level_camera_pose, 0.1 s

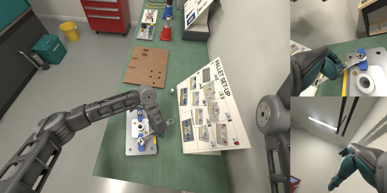R 199 -95 359, -13 37 92, 5 -92 38, 96, tips 15 -12 123, 21 106 124, 4 106 125, -13 107 122. L 51 626 157, 1 100 -4, -53 4 84, 12, tips 16 -32 124, 24 -59 126, 7 -60 125, -10 -43 56. Base. Head 6 60. Camera 1597, 0 87 50, 100 0 0
R550476340487537592505408538096t500500500i500500500m500500500r500500500 L513657289501600496447504584012t500500500i500500500m500500500r500500500 B500500500 E500500

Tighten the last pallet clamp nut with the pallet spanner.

L514657287501600495457504590000t504475490i497513495m499510495
